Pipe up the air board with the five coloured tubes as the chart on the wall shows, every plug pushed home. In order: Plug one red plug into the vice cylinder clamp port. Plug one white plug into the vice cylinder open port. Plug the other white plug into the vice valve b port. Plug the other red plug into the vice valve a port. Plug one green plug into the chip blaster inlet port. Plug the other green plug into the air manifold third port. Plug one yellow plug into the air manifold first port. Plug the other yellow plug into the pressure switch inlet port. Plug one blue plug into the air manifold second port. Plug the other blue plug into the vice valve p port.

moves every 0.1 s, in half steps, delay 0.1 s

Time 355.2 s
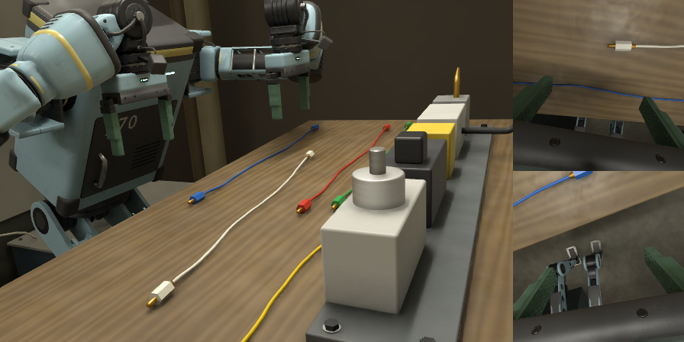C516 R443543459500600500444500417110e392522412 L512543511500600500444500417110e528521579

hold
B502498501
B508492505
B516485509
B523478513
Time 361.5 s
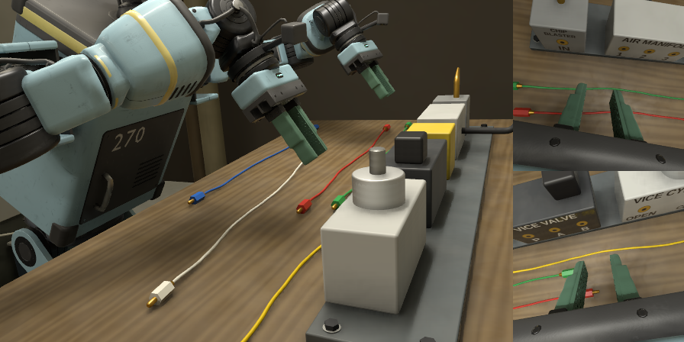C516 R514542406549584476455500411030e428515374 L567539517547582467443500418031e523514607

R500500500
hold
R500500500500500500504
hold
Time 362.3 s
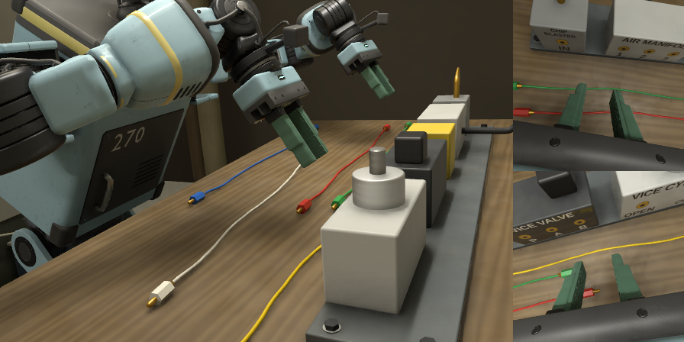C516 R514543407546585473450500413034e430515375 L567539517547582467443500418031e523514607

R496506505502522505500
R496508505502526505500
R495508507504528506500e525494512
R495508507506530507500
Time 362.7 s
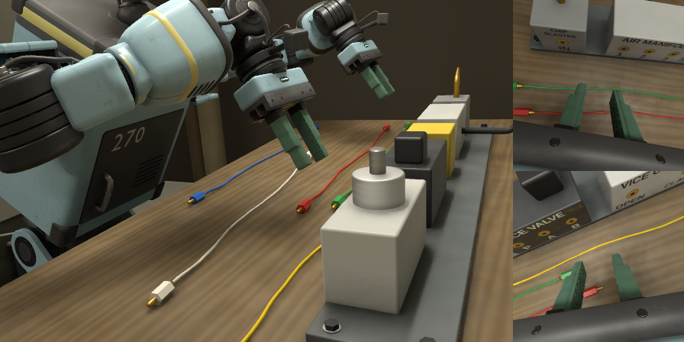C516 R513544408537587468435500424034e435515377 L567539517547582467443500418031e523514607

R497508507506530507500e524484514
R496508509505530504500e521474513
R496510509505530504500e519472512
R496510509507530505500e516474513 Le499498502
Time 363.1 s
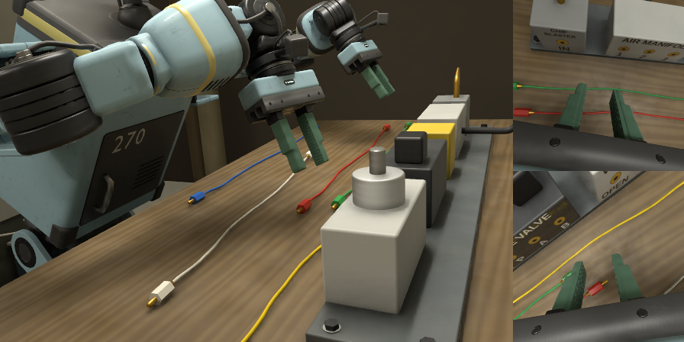C516 R512547410526590464419499441034e440511380 L567539517547582467443500418031e524516607

R496504509507530505500e516472515
R496506509507530503500e514472514 Le497494501
R494514509507530503500e513476512
R496512509507530503500e513480512
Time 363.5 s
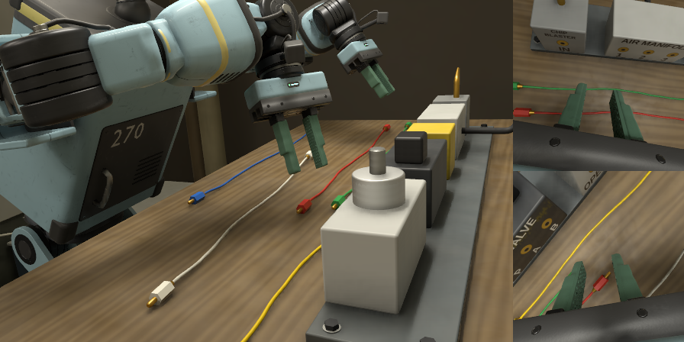C516 R511548412515592464408499461034e443505383 L567539517547582467443500418031e523515607

R498504510507530503500
R497508512507530503500e513486512
R496512511508530501500e509482510 Le503506499
R498506510508530501500
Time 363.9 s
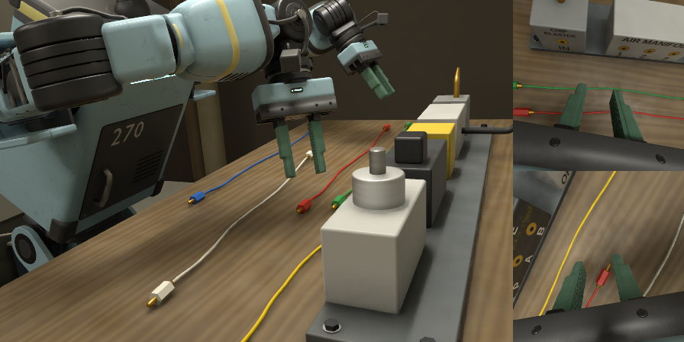C516 R511550414506594467401500483034e446501385 L567539517547582467443500418031e523514607

R496508511508532501500
R500502511509532499500
R497510512508530501500
R497508512507530499500e507502505
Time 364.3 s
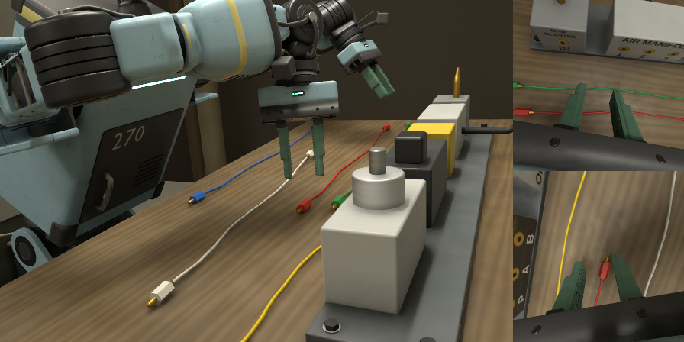C516 R510551416498596473400499507034e448503387 L567539517547582467443500418031e523514607

R497508512507530499500
R497508512507530499500
R499510513507528499500
R501506509508526497500
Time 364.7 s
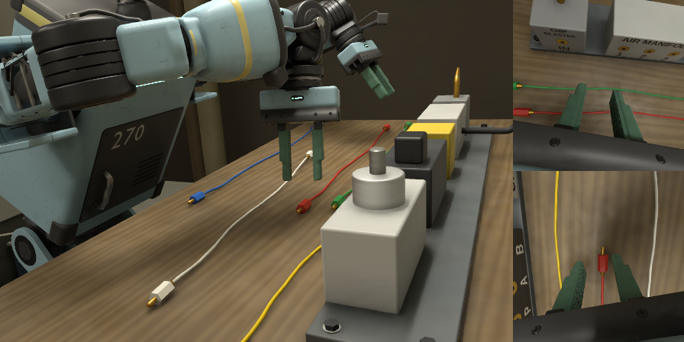C516 R510553419494597478403500526034e449503388 L567539517547582467443500418031e523514607

R499506508507522499500
R498506506505518498500
R500504506503514499500
R500502504503510499500
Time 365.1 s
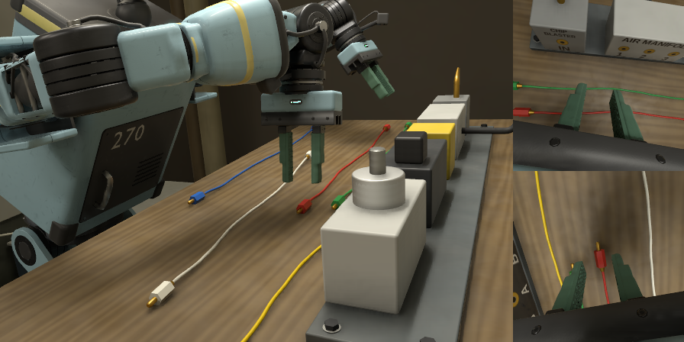C516 R510554420492598484409500542034e449505387 L567539517547582467443500418031e523514607

R501502503503506499500
hold
hold
hold
R500508500500500500494
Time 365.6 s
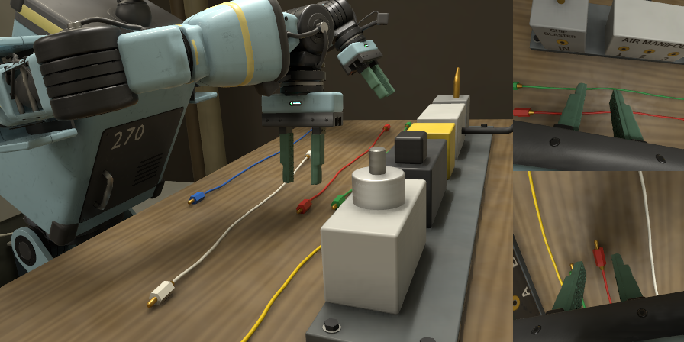C516 R510555421492599485410499544034e449506387 L567539517547582467443500418031e523514607

R500516500
R500524500
R502528501
R502530501498500499500
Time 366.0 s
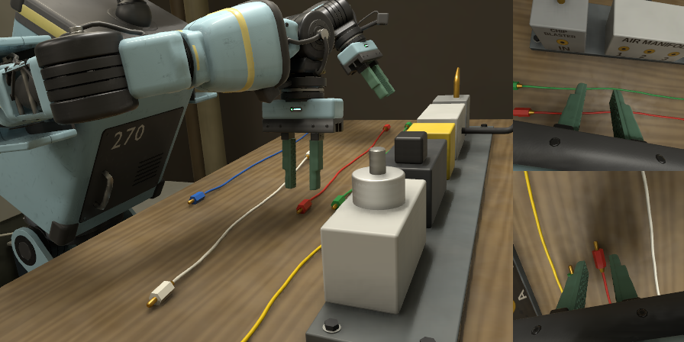C516 R510558421492599485410499544028e449507387 L567539517547582467443500418031e523514607

R502528501
R502524501
R502520501
R499512502
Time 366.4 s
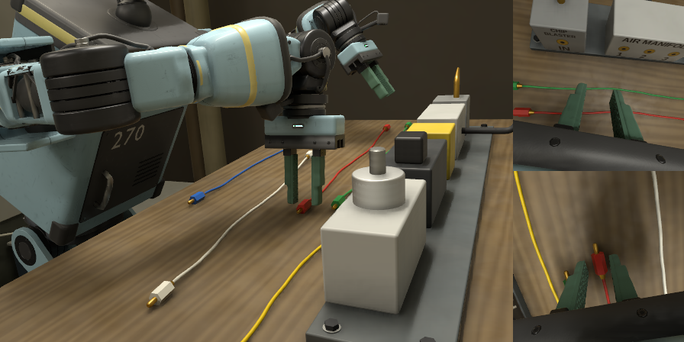C516 R510564421492598484410500545028e450511387 L567539517547582467443500418031e523514607

hold
R500500500
hold
R500500500500500500472
hold
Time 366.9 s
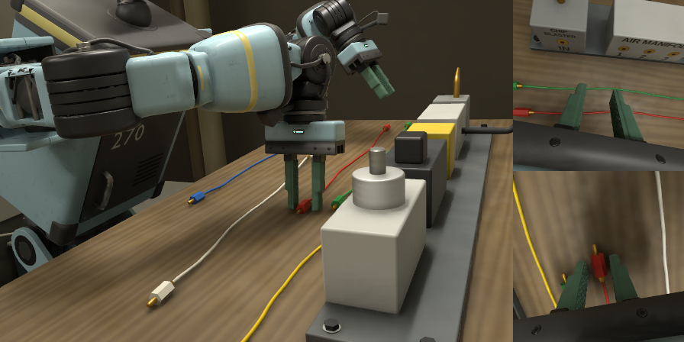C516 R510565421492598484410500544028e450511387 L567539517547582467443500418031e523514607

hold
hold
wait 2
R501496498
R500490496
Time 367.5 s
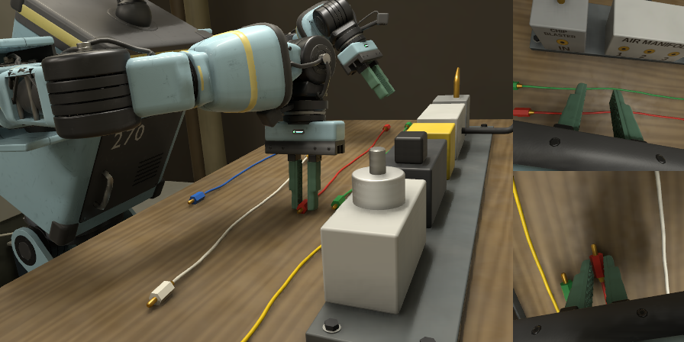C516 R510565421492598484410500544015e450511387 L567539517547582467443500418031e523514607

R497482492
R493476486500498500500
R487474478500496500500
R483474467502494501500
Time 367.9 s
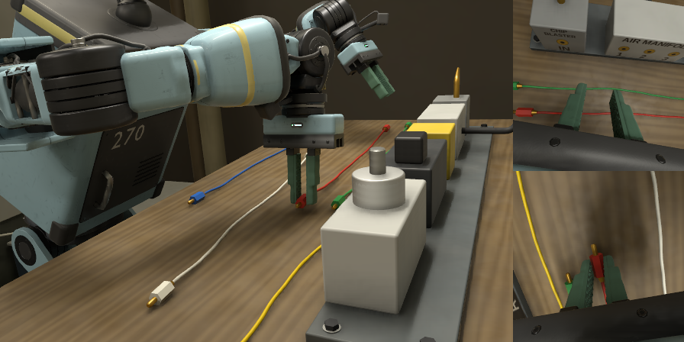C516 R509562419493599484410500544015e448510386 L567539517547582467443500418031e523514607

R477478454501490503500e465484475
R473482444499486502500 Le500500500
R470486434500484500500
R469488427501484498500
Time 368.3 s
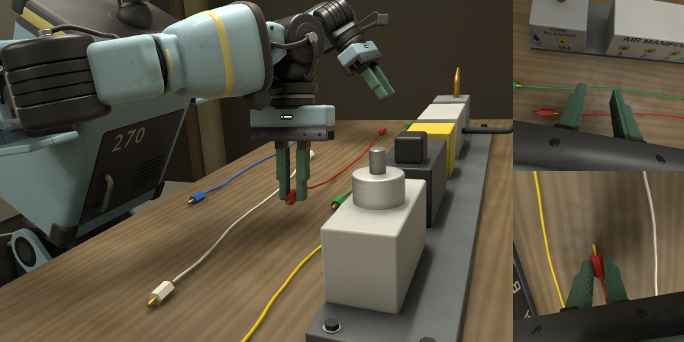C516 R504556408493598484407500536015e438506379 L567538517547582467443500418031e523514607

R466498424499482502500
R468494425499480502500
R467494426500478500500
R466496428500478500500
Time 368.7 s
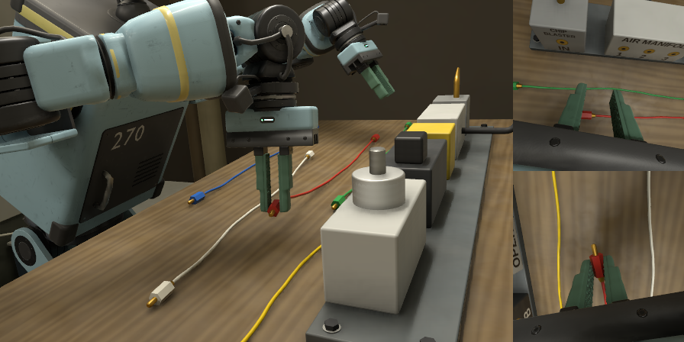C516 R497555392495599484402499522015e426507373 L567539517547582467443500418031e523514607

R466496428498476499500
R468496431498474499500
R469496433500470500500e447498487
R471496432500468500500 Le500500500
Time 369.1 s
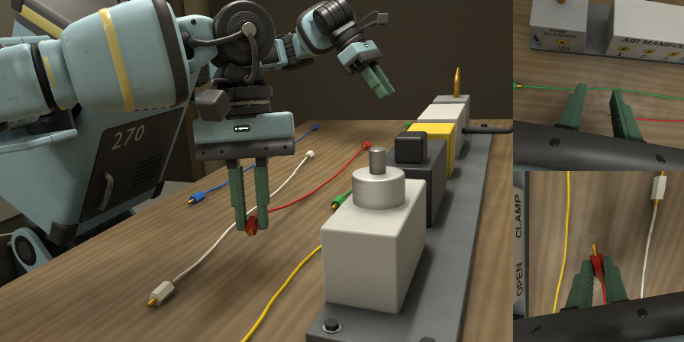C516 R490554377499599483400500503015e414508369 L567539517547582467443500418031e523513607

R475498434500468500500
R476502436499468502500e462502493
R479494440498466499500
R479498446500466500500
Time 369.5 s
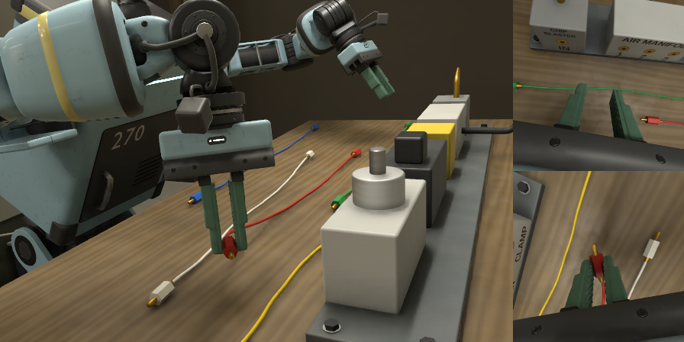C516 R484554363503598483402499479015e405508368 L567539517547582467443500418031e523514607

R483500452500466500500
R488500456500468500500
R493500465500468500500
R498498473500468500500
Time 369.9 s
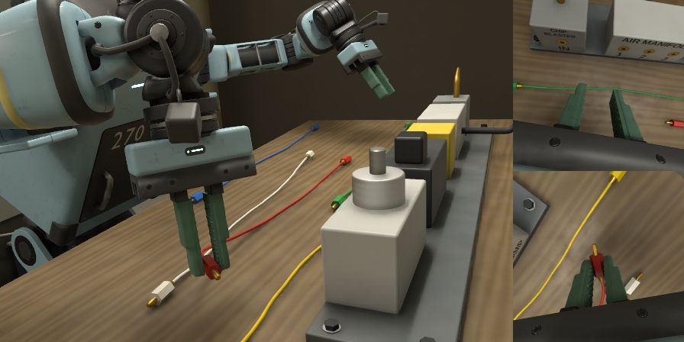C516 R481553352507599485411500455015e400509367 L567539517547582467443500418031e523514607

R506498485498466499500
R515500495498466499500
R520500504500468500500
R525500512500468500500e519494501
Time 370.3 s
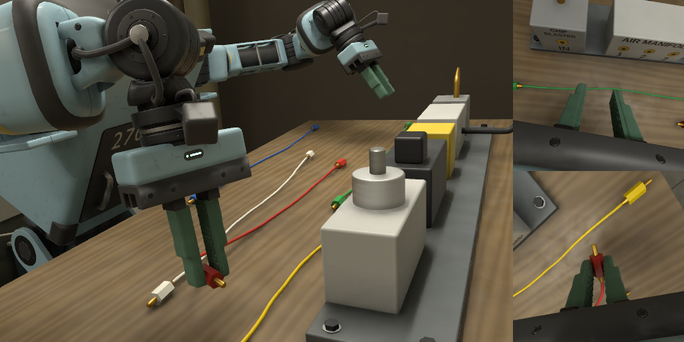C516 R483553350511598486425500434015e401510367 L567539517547582467443500418031e523514607

R531500519500466500500
R536500523500466500500
R544504529500470500500
R551504534500476500500
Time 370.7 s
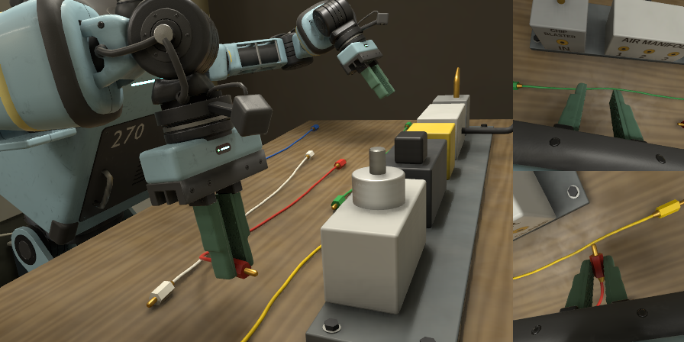C516 R490553354514598490443500418015e407509368 L567539517547582467443500418031e523514607

R548506537500482500500
R540504534500488500500
R532502528500492500500
R524500520e522492505
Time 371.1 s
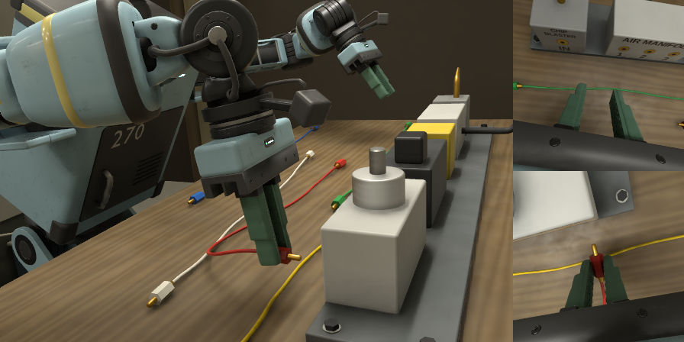C516 R500554361515599492454499411015e416510370 L567539517547582467443500418031e523514607

R516500513 Le500504500
R509498506e507498503
hold
hold
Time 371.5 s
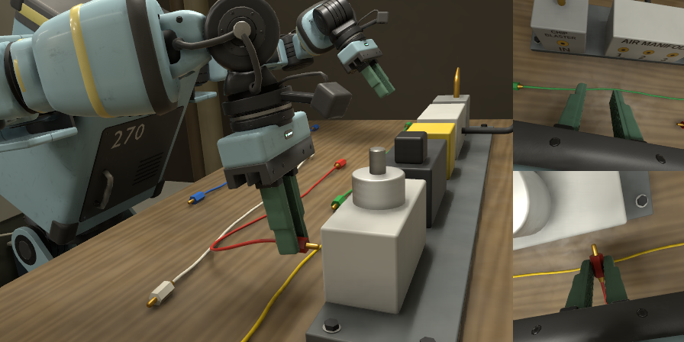C516 R503554364515599492455500411015e418509370 L567539517547582467443500418031e523514607

hold
hold
R503498499
R506498496
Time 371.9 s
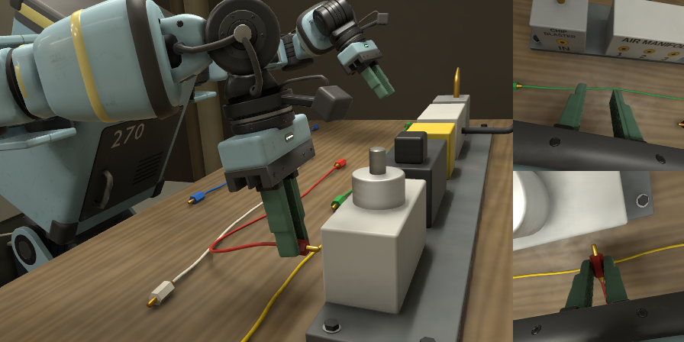C516 R503554364515599492455500411015e418509370 L567539517547582467443500418031e523514607

R509498495
R510498496
R510498496
R509498495
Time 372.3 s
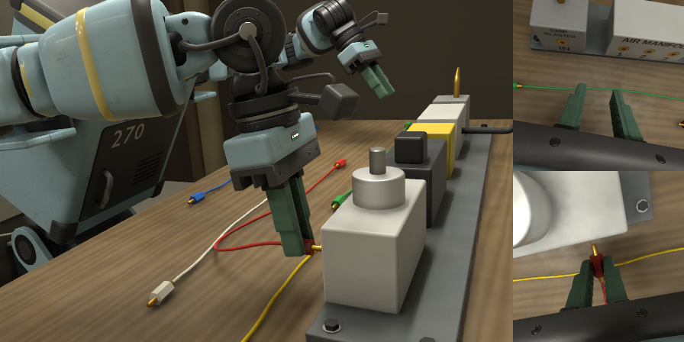C516 R505554363515599492455500411015e420508371 L567539517547582467443500418031e523514607

R509500495
R509500495
R509500495
R509500495
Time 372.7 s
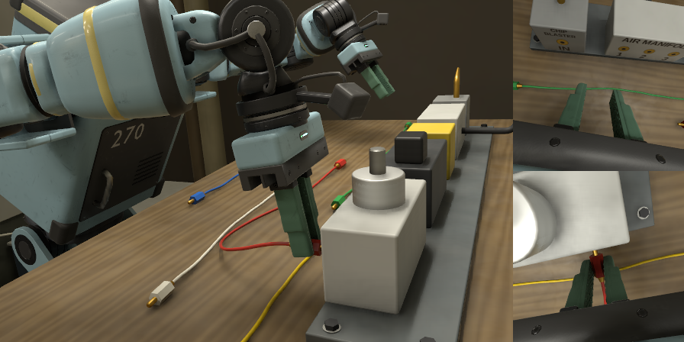C516 R506554362515599492455500411015e422509372 L567539517547582467443500418031e523514607

R509498493
R509498493
R509498493
R509496493
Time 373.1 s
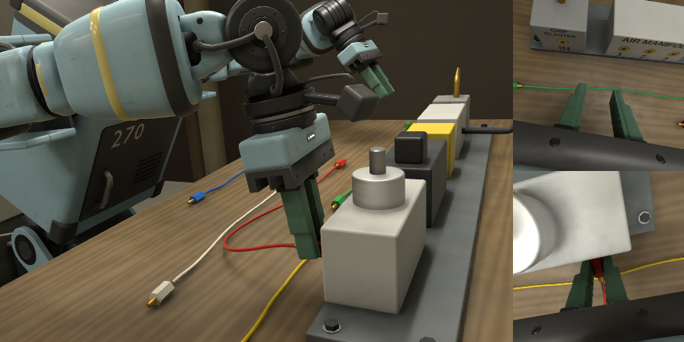C516 R507554361514599492455500411015e423509372 L567539517547582467443500418031e523514607

R509496493
R509496493
R509496493
R512496492
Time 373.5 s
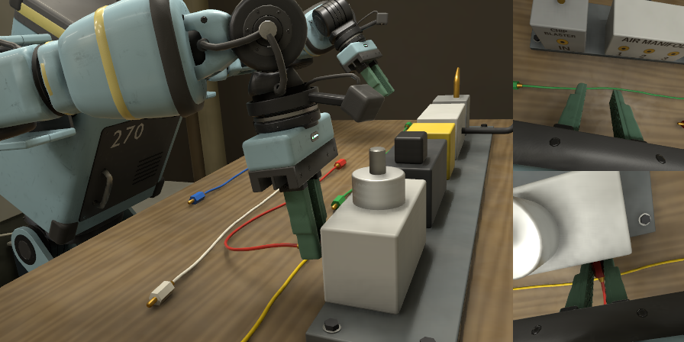C516 R508554361513599493455500411015e425509373 L567539517547582467443500418031e523514607

R509496493
hold
hold
R503496497
R501496498
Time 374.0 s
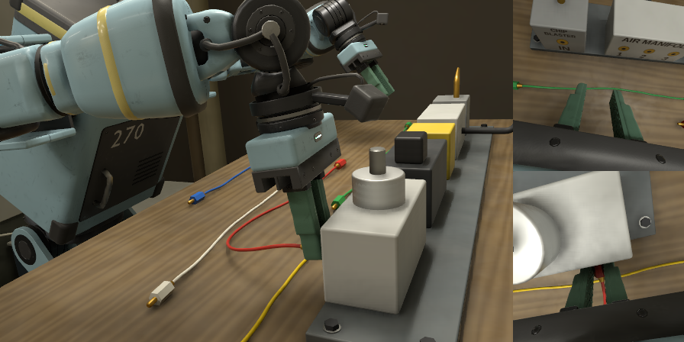C516 R509554360514599492455500411015e425509373 L567539517547582467443500418031e523514607

R498496499
R497496501499500497500
hold
R497496501
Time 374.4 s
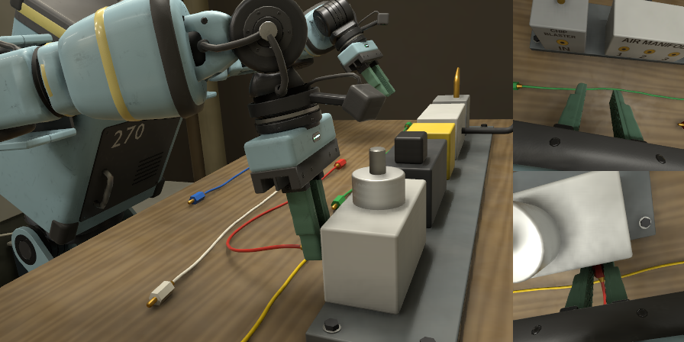C516 R509554360515598492455500411015e424509372 L567539517547582467443500418031e523514607

hold
hold
R497496501500500500518
hold
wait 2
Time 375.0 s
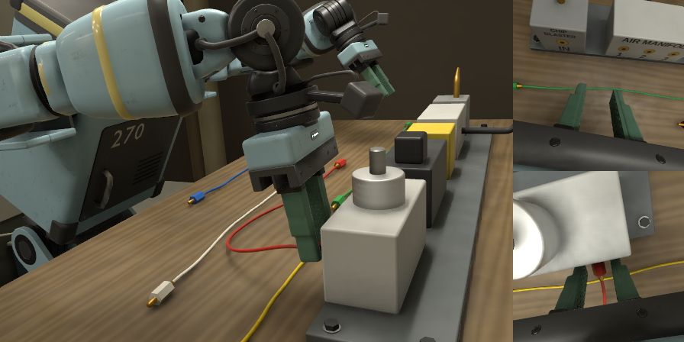C516 R508554360515598492455500411033e424509372 L567539517547582467443500418031e523514607

hold
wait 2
R498496499
R497490501
R495476502500502500500
